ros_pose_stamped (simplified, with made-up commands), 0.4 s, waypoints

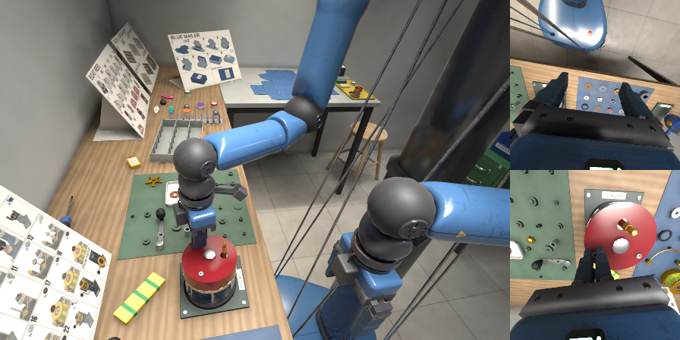R 403 -7 129, 0 0 -100, -23 97 -1, 9. L 159 202 192, 0 0 -100, 0 100 0, 94. Base. Camera 407 399 645, -22 -76 -61, -97 21 9
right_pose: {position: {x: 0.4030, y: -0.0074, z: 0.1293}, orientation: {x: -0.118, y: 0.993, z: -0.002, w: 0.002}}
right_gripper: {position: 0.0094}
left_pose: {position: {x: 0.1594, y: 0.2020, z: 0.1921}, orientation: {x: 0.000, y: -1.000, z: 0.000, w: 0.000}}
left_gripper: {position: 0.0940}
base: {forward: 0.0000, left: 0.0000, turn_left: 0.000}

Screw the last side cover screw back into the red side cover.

right_pose: {position: {x: 0.4023, y: -0.0079, z: 0.1291}, orientation: {x: 0.308, y: 0.951, z: -0.002, w: 0.002}}
right_gripper: {position: 0.0002}
left_pose: {position: {x: 0.1592, y: 0.2018, z: 0.1922}, orientation: {x: 0.000, y: -1.000, z: 0.000, w: 0.000}}
base: {forward: -0.0001, left: 0.0000, turn_left: 0.000}
